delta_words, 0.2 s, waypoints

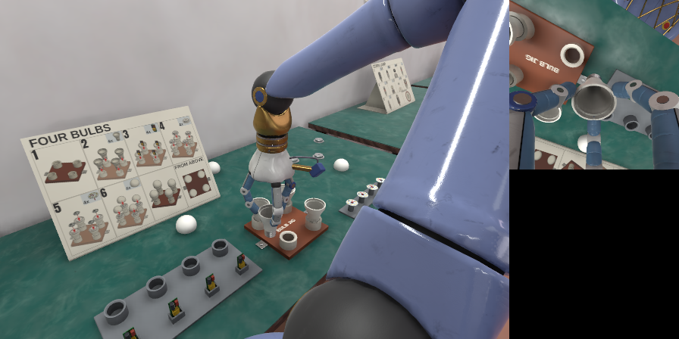R 28 360 485, -1 100 0, -76 -1 -65, 48, tips 0 -32 146, 28 16 146, -28 16 146. Base. Camera 491, -1 47 88, 100 2 0

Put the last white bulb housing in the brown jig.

R right 35 down 5 away 19 tipaway 0 close 15t500509497i489494496m511494496
